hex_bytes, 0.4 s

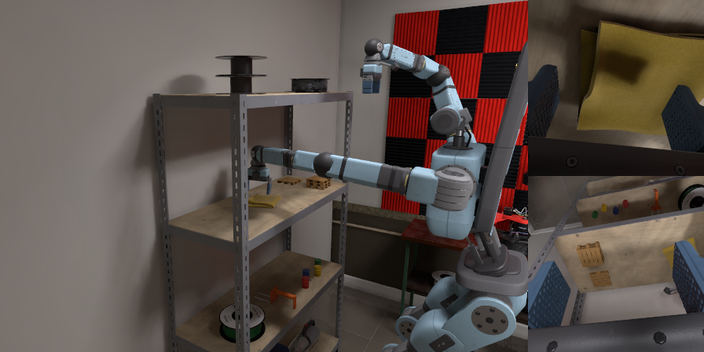R 457 15 1631, 0 100 0, -55 0 -83, 94. L -30 465 1675, -4 100 1, 96 4 -26, 94. Camera 1621, 0 23 97, 100 0 0

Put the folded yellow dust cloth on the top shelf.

8007FF8008008008000009989E062B87085181A000
